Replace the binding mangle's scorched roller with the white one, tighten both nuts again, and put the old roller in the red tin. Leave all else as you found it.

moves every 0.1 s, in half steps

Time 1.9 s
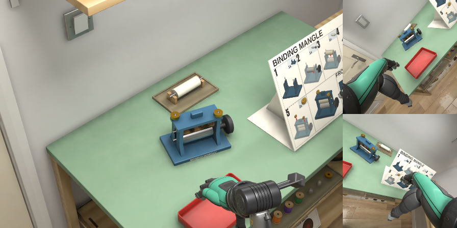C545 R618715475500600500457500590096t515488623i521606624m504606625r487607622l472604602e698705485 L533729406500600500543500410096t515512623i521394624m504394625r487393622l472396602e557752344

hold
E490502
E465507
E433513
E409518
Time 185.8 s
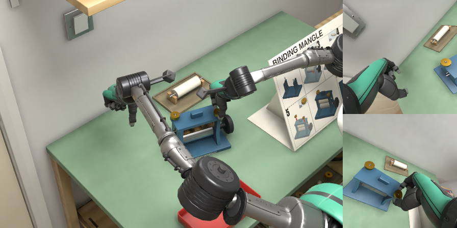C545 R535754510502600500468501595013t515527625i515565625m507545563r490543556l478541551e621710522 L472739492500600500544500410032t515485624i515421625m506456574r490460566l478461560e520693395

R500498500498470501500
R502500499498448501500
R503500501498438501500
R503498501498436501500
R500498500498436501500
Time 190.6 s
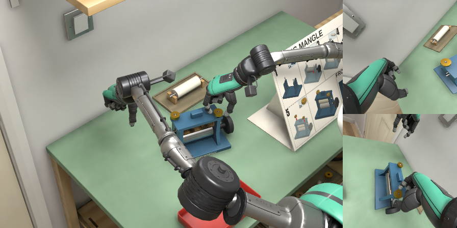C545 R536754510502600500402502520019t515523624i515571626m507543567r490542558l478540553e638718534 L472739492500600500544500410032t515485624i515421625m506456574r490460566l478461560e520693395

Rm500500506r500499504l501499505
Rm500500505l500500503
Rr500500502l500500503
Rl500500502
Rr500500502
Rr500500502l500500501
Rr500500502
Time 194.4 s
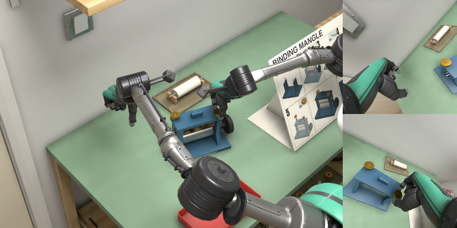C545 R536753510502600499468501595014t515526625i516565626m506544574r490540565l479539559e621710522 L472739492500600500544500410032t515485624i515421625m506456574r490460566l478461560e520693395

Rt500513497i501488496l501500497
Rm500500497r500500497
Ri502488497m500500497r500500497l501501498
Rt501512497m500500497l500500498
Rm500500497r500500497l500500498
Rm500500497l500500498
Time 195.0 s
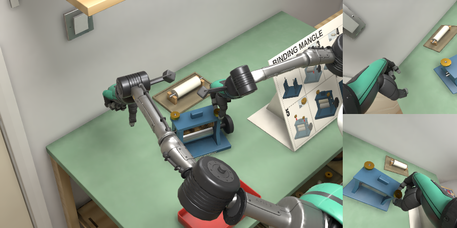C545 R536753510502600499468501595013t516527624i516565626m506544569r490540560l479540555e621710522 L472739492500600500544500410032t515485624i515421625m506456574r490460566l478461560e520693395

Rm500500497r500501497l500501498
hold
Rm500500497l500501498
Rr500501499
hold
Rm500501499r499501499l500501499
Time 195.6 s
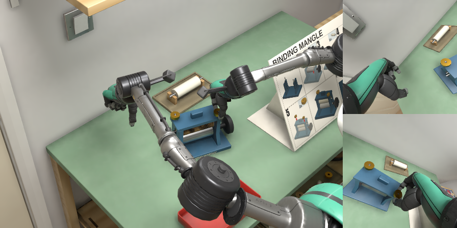C545 R536753510502600499468501595013t516527624i516565626m506545563r490542557l478542551e621710522 L472739492500600500544500410032t515485624i515421625m506456574r490460566l478461560e520693395

hold
hold
Rr500502499
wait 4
R502500499500492500500
R500500500500470500500
R500500500500448500500
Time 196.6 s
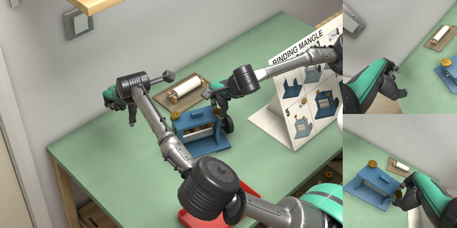C545 R536753510502600500455501589013t516527624i515565626m506545563r490543556l478542551e623710524 L472739492500600500544500410032t515485624i515421625m506456574r490460566l478461560e520693395

R502500499498438501500
R502500499498436501500
R500500500498436501500
R500500500498436501500
R502498499498436501500
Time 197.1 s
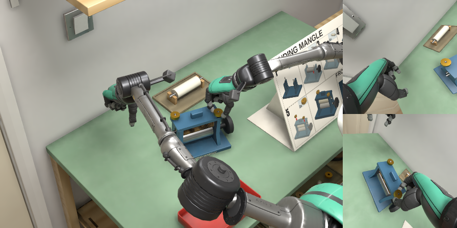C545 R536754510502600500417501555012t517527624i515565626m506545563r490543556l478542551e634714531 L472739492500600500544500410032t515485624i515421625m506456574r490460566l478461560e520693395

R502498499498436501500t498512497
R502500499498444501500
R500500500498466501500
hold
hold
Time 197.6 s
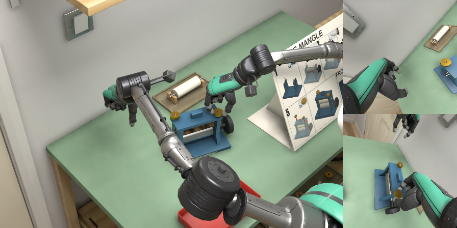C545 R536753510501600500402501520012t516528624i515565626m506545563r490543556l478542551e638718534 L472739492500600500544500410032t515485624i515421625m506456574r490460566l478461560e520693395

hold
R500500500500500500500
R500498500
hold
hold
R500496500
hold
R500494500
R500500500
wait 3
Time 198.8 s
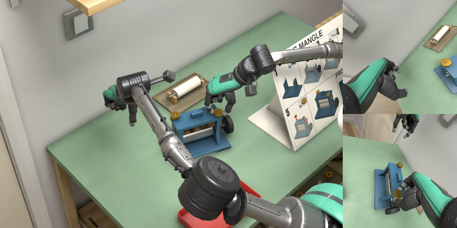C545 R535753510501600500402501520012t516528624i516564626m506545563r490543556l478542551e638718534 L472739492500600500544500410032t515485624i515421625m506456574r490460566l478461560e520693395

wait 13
Rt500506498i501493498
Rt500501500i500499500
Rt500499500i500501500
Rt500499500i500502500
Rt500498500i500502500
Rt500498500i500503500
Rt500496500i500505500m500499504r500499502l500499501
Rt499498500i500504500m500498507r500498506l501498505
Ri500502500m500498508r500498504l500498504
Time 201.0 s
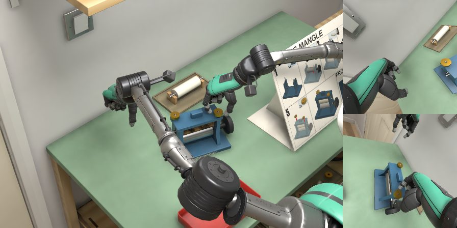C545 R535753510501600500402501520020t516523624i515571626m506543568r490542560l478540554e638718534 L472739492500600500544500410032t515485624i515421625m506456574r490460566l478461560e520693395

Rm500500506r500497504l501498504
Rr500498504l501498503
Rm500500502l501499503
Rm500500502
Rr500500502l500500501
Rl500500501
Rr500501501
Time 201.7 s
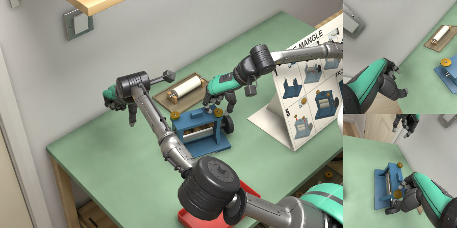C545 R535753510501600500402501520020t515523624i515572626m506543574r490540565l479538559e638718534 L472739492500600500544500410032t515485624i515421625m506456574r490460566l478461560e520693395

Rr500501501l500501501
hold
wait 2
R502500499500512500500
R502500499500536500500
R502498499502556499500
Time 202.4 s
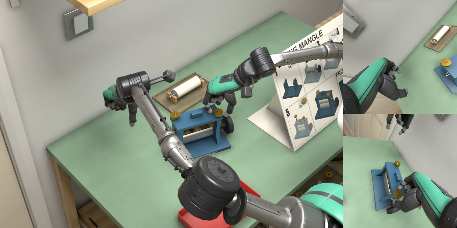C545 R536754510501600499407501536020t515523624i515572626m506543574r490540566l479539559e638716533 L472739492500600500544500410032t515485624i515421625m506456574r490460566l478461560e520693395

R500498500502562499500
R499498498502564499500
R500500500502564499500
R502498499502564499500
R501500497502564499500
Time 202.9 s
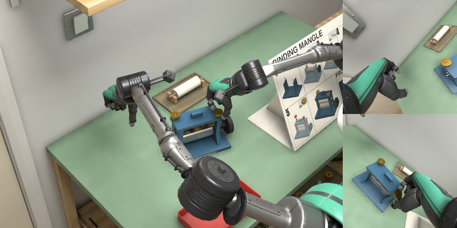C545 R536753510502600499442502582020t515523624i515572626m506543574r490540566l479539559e628712528 L472739492500600500544500410032t515485624i515421625m506456574r490460566l478461560e520693395

R499500498502564499500
R500500500502552499500
R502498499502526499500
hold
R503500501500500500500
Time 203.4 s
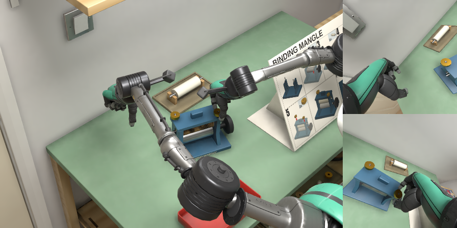C545 R536753510502600500468501595020t515523624i515572626m506543574r490540566l479539559e621710522 L472739492500600500544500410032t515485624i515421625m506456574r490460566l478461560e520693395

hold
R500500500
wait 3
Rt500505500i500494500
hold
Rt500505500i500493500
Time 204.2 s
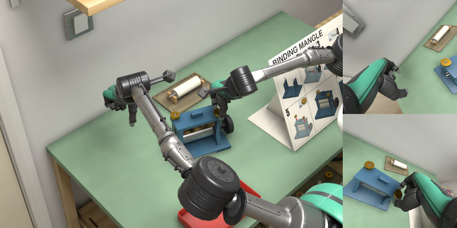C545 R536753510502600500468501595015t515526624i516568626m506543574r490540566l479539559e621710522 L472739492500600500544500410032t515485624i515421625m506456574r490460566l478461560e520693395

Rt500502500i500498499
Rt500504499i500494498
Rt500508498i501490497m500500497r500500497l500500498
Rt501511497i502487497
Rm500500497r500500497l501500497
Rt501511497m500500497r500500497
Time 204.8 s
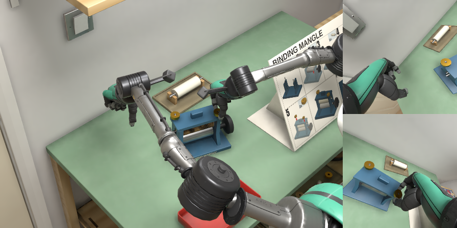C545 R536754510502600500468501595012t516527624i516565626m506544571r490540563l479539557e621710522 L472739492500600500544500410032t515485624i515421625m506456574r490460566l478461560e520693395

Rm500500497r500500497l501501498
Rm500500497r500500497l500500498
hold
Rm500500497r500501497l500500498
hold
Rm500500497r500501497l500501498
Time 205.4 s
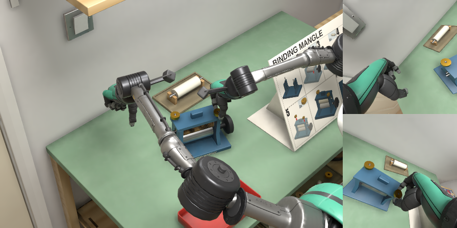C545 R536754510502600500468501595012t516528624i516566626m506544565r490541558l479540553e621710522 L472739492500600500544500410032t515485624i515421625m506456574r490460566l478461560e520693395

hold
Rm500501498r500501498l500501499
hold
hold
Rm500501499r499501499l500501499
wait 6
R500498500500488500500
R500498500500464500500
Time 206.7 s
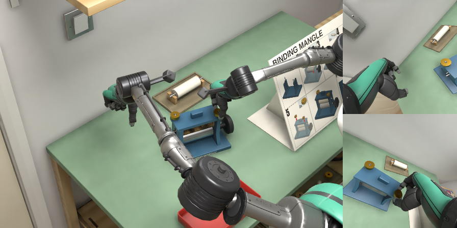C545 R536754510502600500468501595013t516528624i516566626m506545563r490543555l478542551e622710523 L472739492500600500544500410032t515485624i515421625m506456574r490460566l478461560e520693395

R500498500498444501500
R502498499498438501500
R502498499498436501500
R502498499498436501500
R502498499498436501500
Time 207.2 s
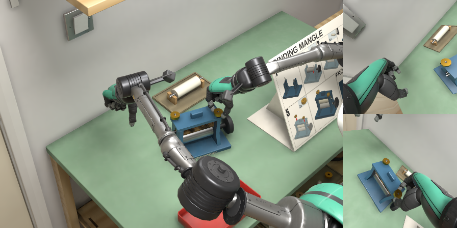C545 R536754510502600500422501562013t516528624i516566626m506545563r490543555l478542551e633713530 L472739492500600500544500410032t515485624i515421625m506456574r490460566l478461560e520693395

R502498499498436501500
R502498499498438501500
R502498499498450501500
R500498500500472500500
hold
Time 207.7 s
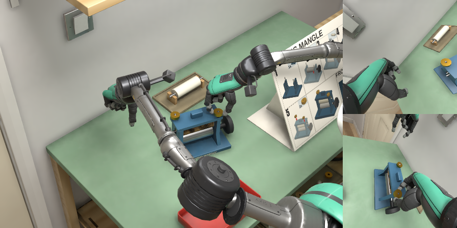C545 R536753510501600500402501520013t516528624i516566626m506545563r490543555l478542551e639717534 L472739492500600500544500410032t515485624i515421625m506456574r490460566l478461560e520693395

R501498497t500509498i501489497
Rt499505499i500493498
R500498500500500500500m500499502r500500502l501499501
hold
Rt500505499i501494499m500499503r500500502l501499502
R503496501r500499502
Rm500500502
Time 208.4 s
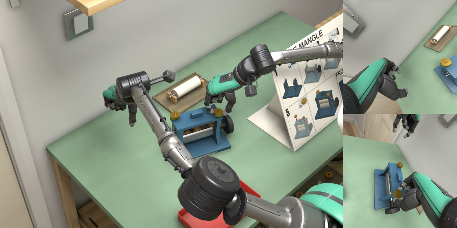C545 R536753510501600500402501520013t515527624i515566626m507544565r490542558l479541553e639717534 L472739492500600500544500410032t515485624i515421625m506456574r490460566l478461560e520693395

Rl500500501
R500496500t500506499i501492498
Rt500507498i501491497
R502494499t500508498i502490497m500500499r500501498l500501499
R502498499t500510497i502489497m500501498l500501498
Rt500511497i502488497m500501497r500501498
hold
Rr500501499
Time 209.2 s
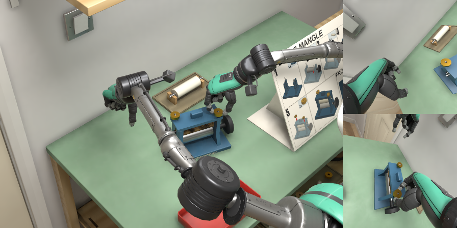C545 R536753511501600500402501520013t515528624i515565625m507545563r490543556l478542551e639717534 L472739492500600500544500410032t515485624i515421625m506456574r490460566l478461560e520693395

hold
hold
Rr500500499l500500499
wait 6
R502500499
hold
Rt500509498i501490497
Rt500505499i500493498
Rt500504500i500494499m500500501r500499501l501500501
Rt500504499i501494499m500499502r500499502l501499502
Rm500499503r500499503
Rt500504499i501495499
Rt500501500i500498500m500501500r500500499
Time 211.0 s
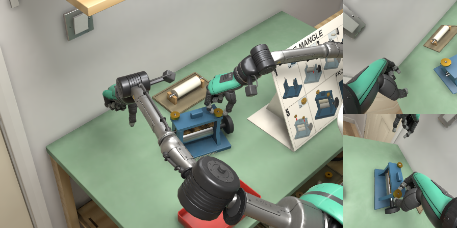C545 R536753510501600500402501520014t515527624i515567626m507545565r490542558l478541553e639717534 L472739492500600500544500410032t515485624i515421625m506456574r490460566l478461560e520693395

Rt500499500i499500500m500500498l500501499
Rt500499500i500501500m500500498
Rt500498500i500502500m500500499
Rt500497500i500502500
Rt500496500i500504500
Rm500500503r500500502l500499502
Rt500499500m500500506r500497503l500498504
Ri500500499m500500506r500499506l500499504
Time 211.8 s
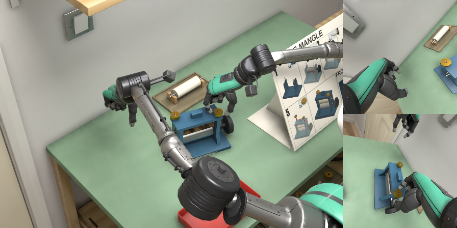C545 R536753510501600500402501520021t515522624i515572626m507544567r490541559l478540554e639717534 L472739492500600500544500410032t515485624i515421625m506456574r490460566l478461560e520693395

Rm500500506r500500504l500500503
Rm500499504r500500503l500501503
Rm499499503r500500502l501500502
Rr500500503l501499503
Rm500500501r500500502
Rr500500502
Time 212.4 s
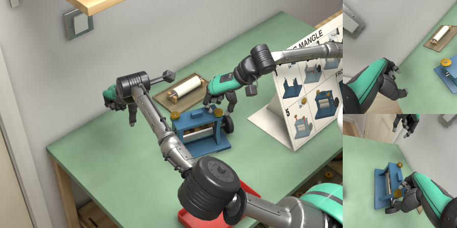C545 R536753510501600500402501520020t515522624i515571625m507543574r490540566l479539560e639717534 L472739492500600500544500410032t515485624i515421625m506456574r490460566l478461560e520693395

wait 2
Rt500504500i500497500
Ri500496500
Rt500504500
Rt500504500i500496500
Rt500504500i500496500
Rt500499500i500496500
Rt500503499r500500499
Rt500507498i501493498m500500498r500500497l500500498
Rt501510497i502491497m500500497l501500497
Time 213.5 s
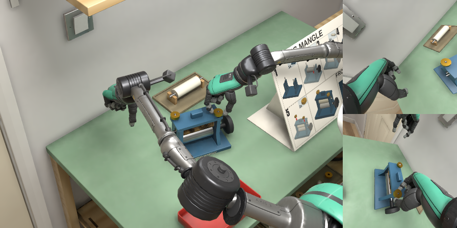C545 R536753510501600500402501520012t515528624i515566625m507543573r490540564l479539559e639717534 L472739492500600500544500410032t515485624i515421625m506456574r490460566l478461560e520693395

Rt501510498m500500497r500500497
Rt501511498i501490498m500500497r500500497l501501497
Ri501490498m500500497r500500497
Rm500500497r500500497l500500498
Rm500500497r500500497l500500498
hold
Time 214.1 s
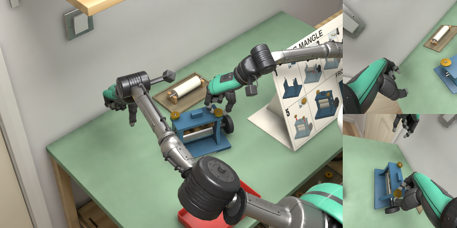C545 R536753511501600500402501520011t515529624i515566625m507543568r490540560l479540555e639717534 L472739492500600500544500410032t515485624i515421625m506456574r490460566l478461560e520693395

Rm500500497r500501497l500501498
hold
hold
Rm500501498r499501499l500501499
hold
hold
Rm500501500r500502499l500500499
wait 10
Rt501506499i501494499
Rt500501500i500499500
Rt500499500i500501500
Rt500499500i500501500
Rt500498500i500502500
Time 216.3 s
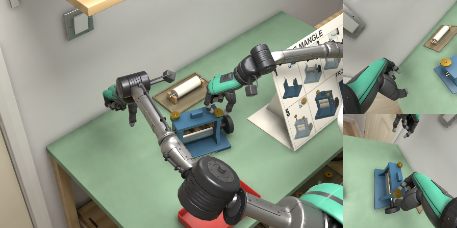C545 R536753510501600500402501520016t514526625i515569626m507545563r490543556l478542551e639717534 L472739492500600500544500410032t515485624i515421625m506456574r490460566l478461560e520693395

Rt500498500i500502500
Rt500497500i500503500
Ri500501500m500499503r500498502l500499502
Rm500500506r500499504l500499503
Rm500500506r500498507l501497504
Rm499500506l501499505
Rm499499504r500500504
